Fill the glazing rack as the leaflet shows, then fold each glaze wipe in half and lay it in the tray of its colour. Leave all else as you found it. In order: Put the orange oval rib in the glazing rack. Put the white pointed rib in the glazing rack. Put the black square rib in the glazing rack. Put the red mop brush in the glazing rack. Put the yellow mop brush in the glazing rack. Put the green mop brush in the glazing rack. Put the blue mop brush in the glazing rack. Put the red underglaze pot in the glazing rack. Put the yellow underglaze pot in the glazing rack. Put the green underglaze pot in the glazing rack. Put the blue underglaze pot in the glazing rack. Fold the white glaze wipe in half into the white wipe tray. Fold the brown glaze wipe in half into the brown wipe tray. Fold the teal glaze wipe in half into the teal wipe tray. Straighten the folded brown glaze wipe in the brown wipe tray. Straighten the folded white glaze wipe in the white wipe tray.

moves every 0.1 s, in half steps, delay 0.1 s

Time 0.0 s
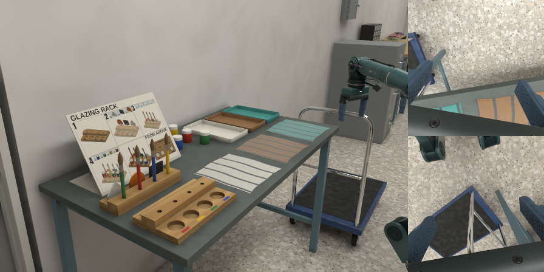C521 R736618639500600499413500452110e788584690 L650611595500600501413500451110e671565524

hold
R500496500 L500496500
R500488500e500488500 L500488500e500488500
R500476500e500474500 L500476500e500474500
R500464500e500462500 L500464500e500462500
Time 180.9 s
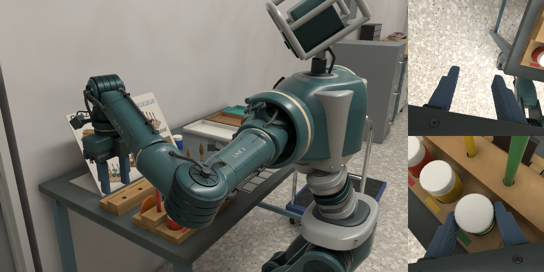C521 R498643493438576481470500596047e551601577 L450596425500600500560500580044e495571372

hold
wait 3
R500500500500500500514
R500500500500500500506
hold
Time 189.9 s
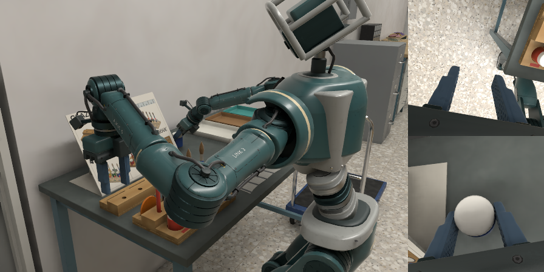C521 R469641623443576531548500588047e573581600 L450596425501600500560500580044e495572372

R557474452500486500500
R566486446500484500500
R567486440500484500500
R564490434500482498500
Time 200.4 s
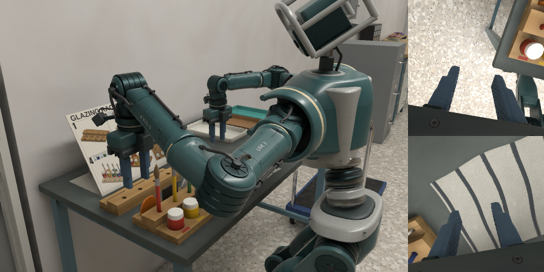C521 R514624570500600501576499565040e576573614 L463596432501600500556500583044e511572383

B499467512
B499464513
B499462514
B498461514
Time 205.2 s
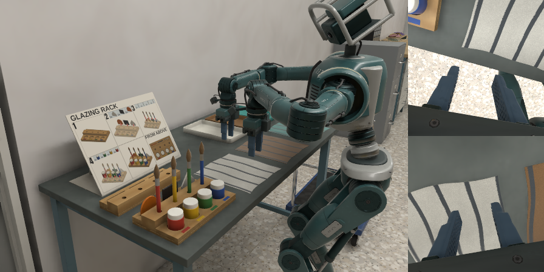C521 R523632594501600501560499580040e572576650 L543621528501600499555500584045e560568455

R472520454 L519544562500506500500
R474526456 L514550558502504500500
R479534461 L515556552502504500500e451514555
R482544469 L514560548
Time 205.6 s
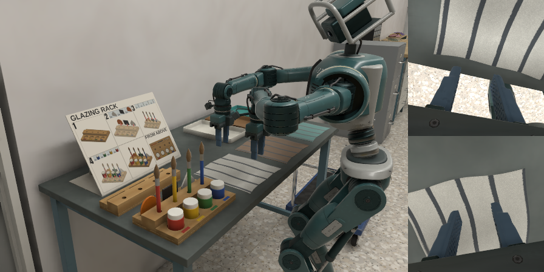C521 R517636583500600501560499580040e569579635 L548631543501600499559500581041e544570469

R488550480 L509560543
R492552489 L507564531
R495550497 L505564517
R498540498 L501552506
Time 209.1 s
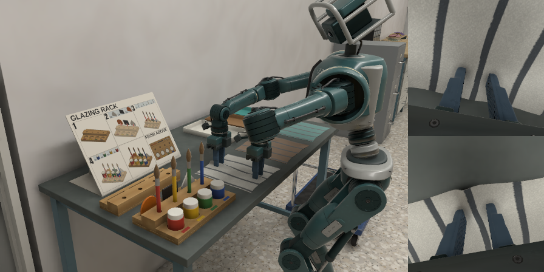C521 R514655579500600501560499580028e570588627 L550654551500600500560500580027e538580479

R500506500 L500504500
R500506500500500500495 L500506500500498500496
hold
L500504498500500500500
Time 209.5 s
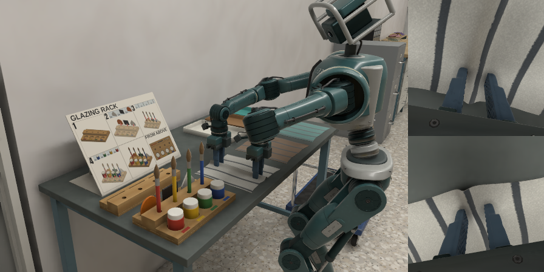C521 R514655579499600501560500580023e570588627 L550654551500600500559500580024e538580479

R500508500
R500508500500500500495 L498506500500500500495
hold
hold
hold
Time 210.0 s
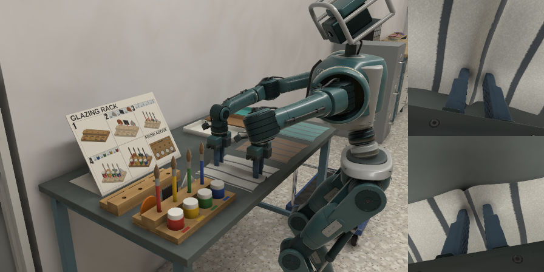C521 R514655579499600501560500580020e570588627 L550654551500600500560500580020e538580479

R500506500500500498495 L500506498500500500495
hold
hold
hold
R500508502500500500496 L500504498500500500495
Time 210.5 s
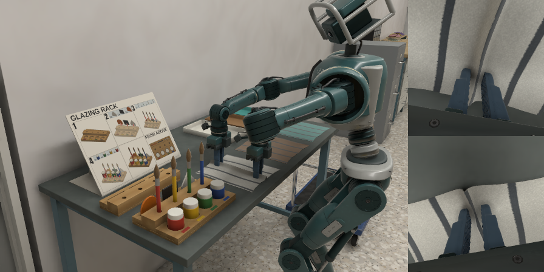C521 R514655579500600501560499580015e570588627 L550654551500600500560500580016e538580479

hold
L500506500
hold
R500506500500500500496 L500506500500500500497
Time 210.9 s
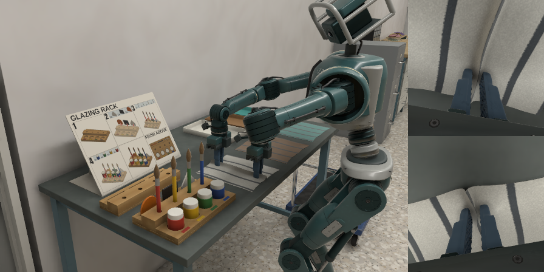C521 R514655579499600501560500580012e570588627 L550654551500600500560500580012e538580479

L500506500500500500497
R500508500
hold
R500508500500500498497 L498506498500500498497
hold
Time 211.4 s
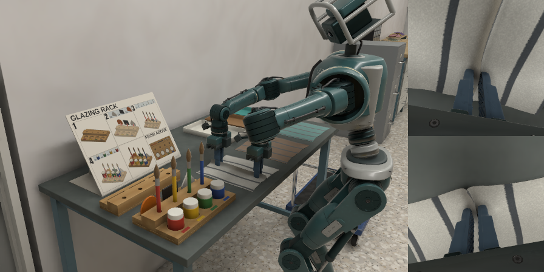C521 R514655579499600501560500580004e570588627 L550654551500600500560500580005e538580479

R502506502500500500504 L500506498500500500504
hold
R500508502500500498495 L500506500500500500495
hold
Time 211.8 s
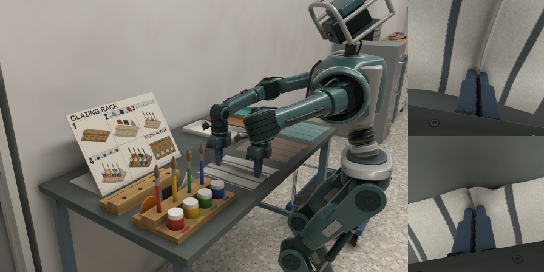C521 R514655579499600501559500580003e570588627 L550654551500600500560500580003e538580479

hold
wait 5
R500502502 L498498498
R500494502 L498492498
R500484500 L498482500
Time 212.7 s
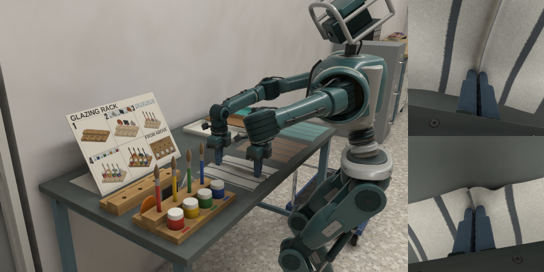C521 R514655579500600500559500580002e570588627 L550654551500600500560500580002e538580479

R500472500 L500472502
R502464500 L502466500
R500460500 L502462500
R500460498 L502462500
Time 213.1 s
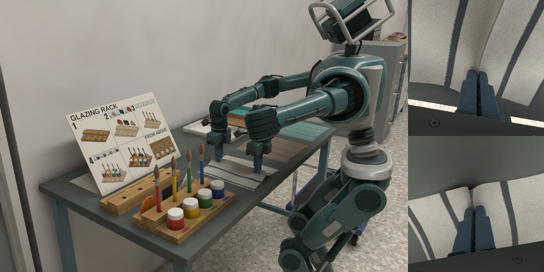C521 R514649579500600501559500580002e570586629 L550649551500600500560500580002e538577478

R498460500 L502462502
R498462502 L501462504
R499462504 L499460504
R497462505 L497460507
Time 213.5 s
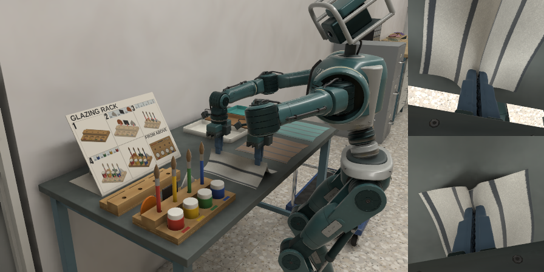C521 R514640579500600500560500580002e569581630 L550639551500600500560500580002e538573477

R495462507 L497462507
R493462509 L495464509
R494464511 L493466509
R494466511 L494464511
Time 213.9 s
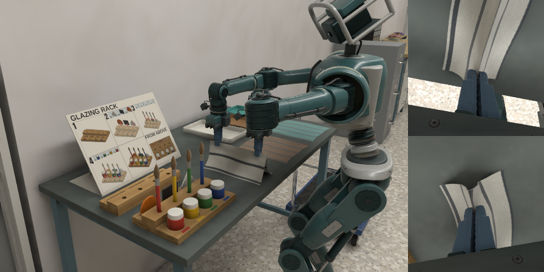C521 R513632580500600500559500580002e569577631 L549631553500600500560500580002e537570479

R492464512 L494464511
R492464512e498474502 L494464513
R492466512 L494466513
R493468509 L496468511
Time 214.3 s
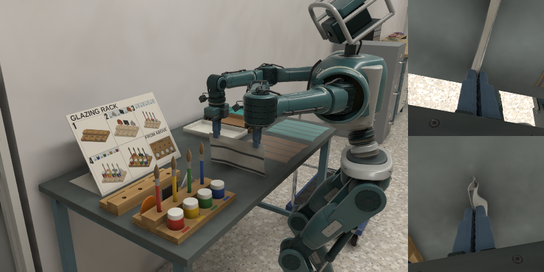C521 R512625582500600500559500580002e569573632 L548624555500600500560500580002e536567480

R495472507 L495472509
R495478505 L495476507
R496484503 L497484505
L499492504
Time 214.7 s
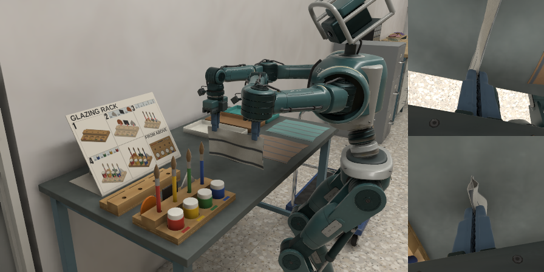C521 R511619584500600500560500580002e568570632 L547618557500600500560500580002e536564482

hold
hold
hold
hold
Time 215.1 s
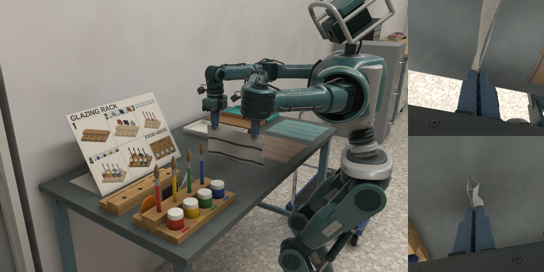C521 R510618584500600501560500580002e568569631 L547617558500600500560500580002e535564483

hold
hold
hold
hold
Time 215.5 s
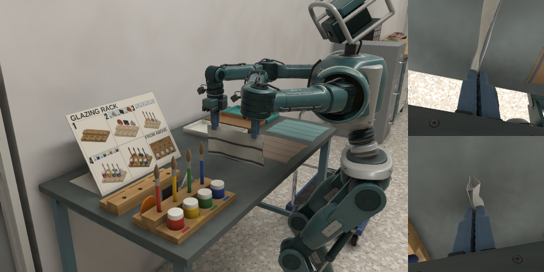C521 R510618584500600501560500580002e568570631 L547617558500600500560500580002e535564483

hold
hold
hold
R498500511500500502500 L497500509
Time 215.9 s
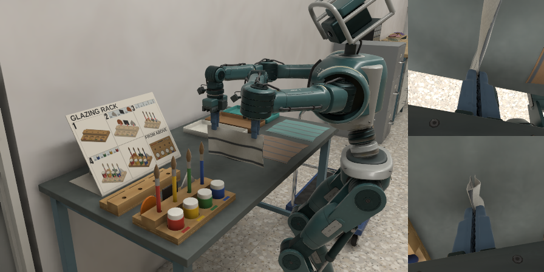C521 R510618584500600501560500580002e568570631 L547617558500600500560500580002e535564483

R496500523 L495500521502500500500e493492515
R494498538501500504500 L494500536506500499500
R494496548501500506500 L493498544508498499500
R491496556501502506500e509492551 L493498554510498498500
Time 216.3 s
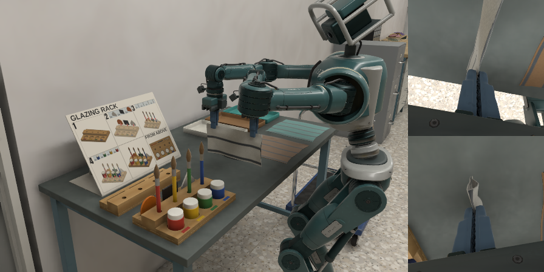C521 R510618590498600501559501580002e569570635 L546617563501600503560497580002e534563486

R491498564501500506500 L490498563510500496500
R489496567501500508500 L491500566510500496500
R489496565501500508500 L491500566510500498500
R489496567501500508500 L491496566512500498500
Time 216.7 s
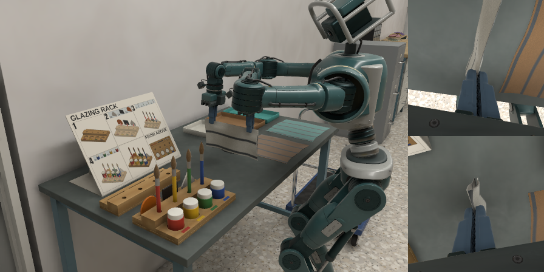C521 R507617605492600502560503580002e572569649 L544617578503599510559490580002e529563498

R489500569501500508500 L489494569512500498500
R489502569501500508500 L490496571512500498500
R491500568501502506500 L491498568512500498500
R491498568501502506500 L491498568511500496500
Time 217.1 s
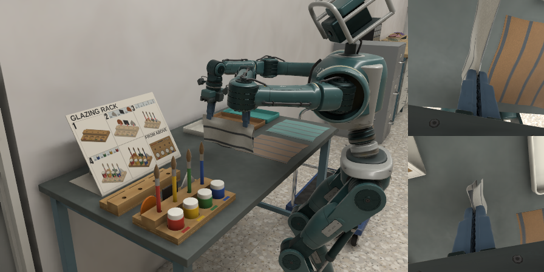C521 R506617617487599503559505580002e574570656 L542616590505598517559484579002e528564505

R491496568501500508500 L492498570511498496500
R491498568501500508500 L490496571510498498500
R491500568501500508500e523494537 L492496570510500498500e500500549
R493502568501500508500 L493498568510500498500
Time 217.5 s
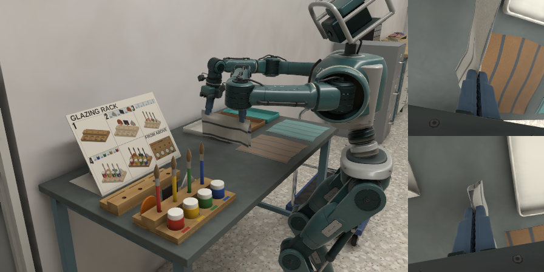C521 R504617632482598503560508580002e579570665 L540615605507597524558477578002e526566516

R497500567503502506500 L495500568510498498500
R499498567501502506500 L498498569512498498500
R500502569501500506500 L499502567512498498500
R500502569501500508500 L497502567510498498500
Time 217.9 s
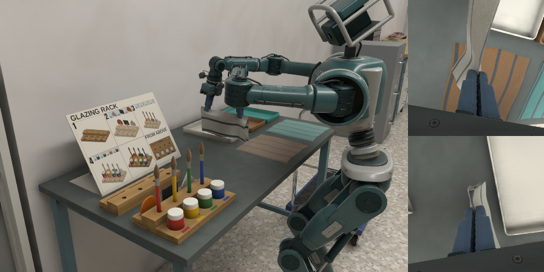C521 R503617648477597505559510580002e585570674 L539616621508595532557470577002e527568529

R500500569501500508500 L500502569510500496500
R500500569501502506500 L502502569510500496500e509504551
R500500569501502506500 L502502569510498498500
R502502569501500506500 L503502566508498499500
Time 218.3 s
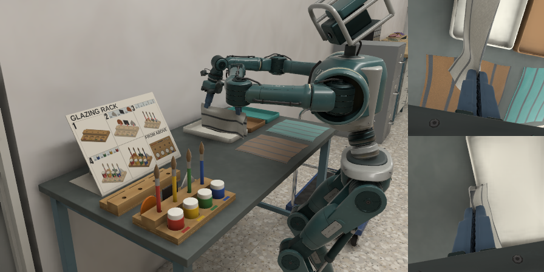C521 R503617662473596506560512579002e590570680 L539616635510592538555463575002e529569540

R504506568501500506500 L503506566508498499500
R504504568501502506500 L506504568510498498500
R505504566501502506500 L508504568510498498500
R506502568501500506500 L506504570508500499500
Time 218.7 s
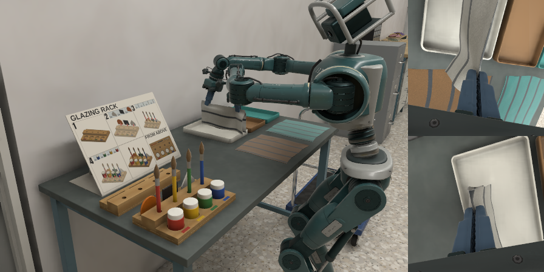C521 R504618675469595506560514579002e594571683 L540617648511590542554459573002e532572548

R506502570501500506500 L504504570508500499500
R504502568501500506500 L506504568510498498500
R506504568503502506500 L505502566510498498500
R504504560503502506500 L504502560508498499500
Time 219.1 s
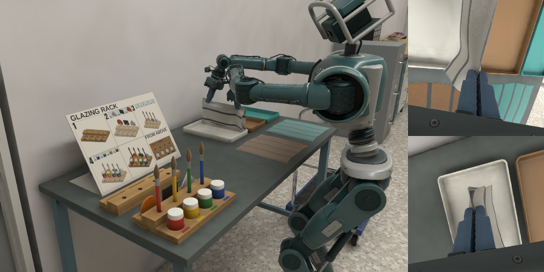C521 R505618691465593507559516579002e599573687 L541618664512587548553453571002e540575562

R505504552501502506500 L505502552506498499500
R502502538501500504500 L505500540504498499500
R503500528 L503500528504500499500
R500500514 L502500514
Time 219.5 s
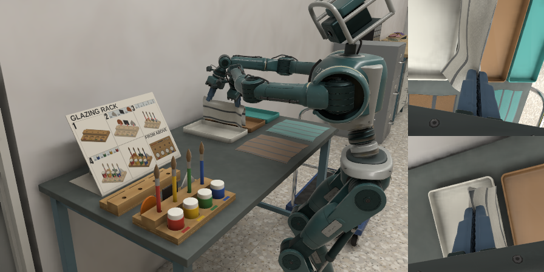C521 R506619699463593508559517579002e601574689 L542618672512585551552451570002e545575569

L501500504
hold
hold
hold
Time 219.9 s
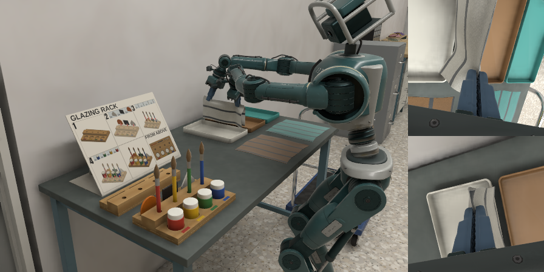C521 R506619700463593508559517579002e601574689 L542618673512585551552450570002e547575571

hold
hold
hold
hold
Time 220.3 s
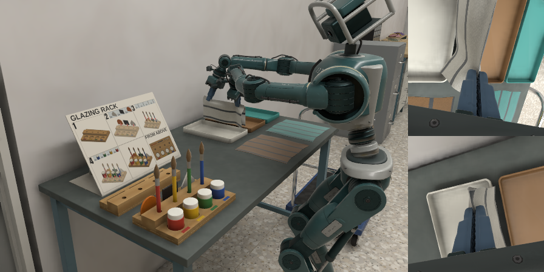C521 R506619700463593508559517579002e601574689 L542618673512585551552450570002e547575571

hold
hold
hold
hold
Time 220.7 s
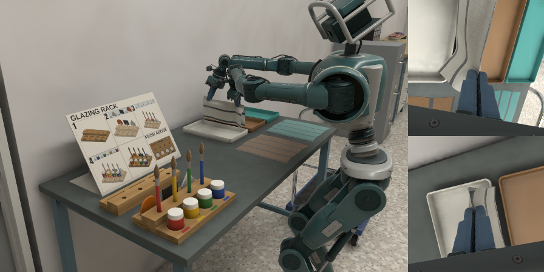C521 R506619700463593508559517579002e601574689 L542618673512585551552450570002e546575571

hold
hold
R500502500 L500502498499500496500
R498502498 L500502498497502494500
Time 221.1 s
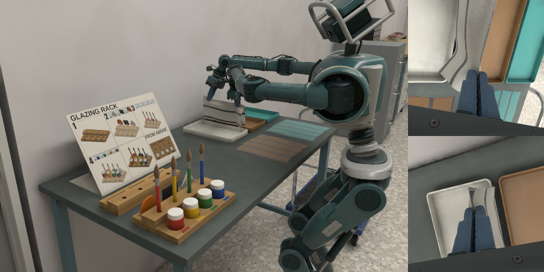C521 R506619700463593508559517579002e601574689 L542618673513585551552450570002e546575571

R497504496502500500500 L497504496495506493500
R495506495502500498500 L497504494492508491500
R495510493501500496500 L496508490492508487500
R494512491503500495500 L496510490490508488500
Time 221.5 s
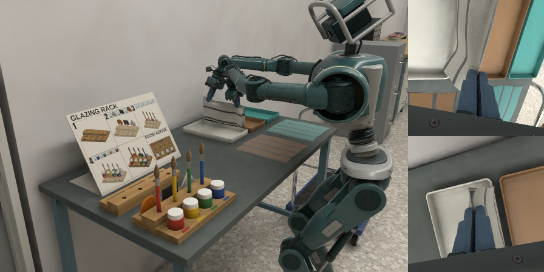C521 R505620699464593509559516579002e600574688 L541619672520586547552450570002e549576573

R494514489505500495500 L498516488492508489500e520484523
R494516489503500495500 L498514488495506493500e508480513
R494514491503500495500 L494512487497504494500e501488504
R495516495503500495500e486500490 L496512490
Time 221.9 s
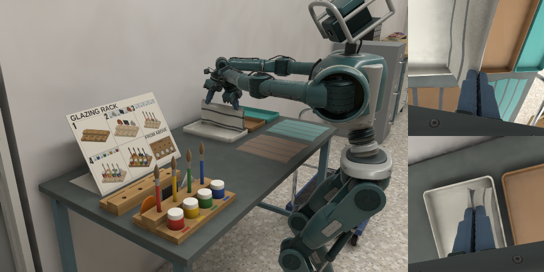C521 R504623697468594511560511579002e597574686 L541622670528587541552450570002e552573577

R495508497
R497506496502498498500
L500502500
L500502500
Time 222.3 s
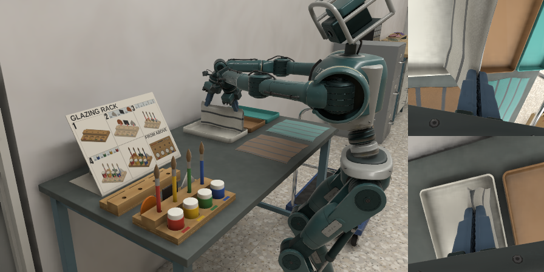C521 R504625696470595512559508580002e595574684 L540623669529586541552450569002e552573576

R498498500
hold
hold
hold
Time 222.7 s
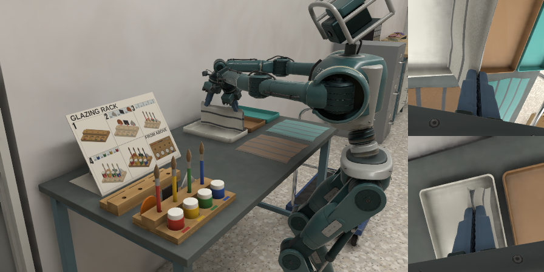C521 R504625696470595512559508580002e595574684 L540623669529587541552450569002e552573577

hold
hold
hold
hold
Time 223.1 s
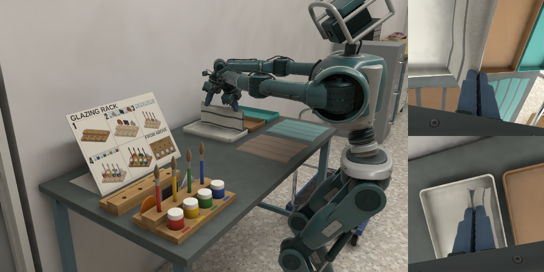C521 R504625696470595512559508580002e595574684 L540623669529587541552450569002e552573577

hold
hold
hold
hold
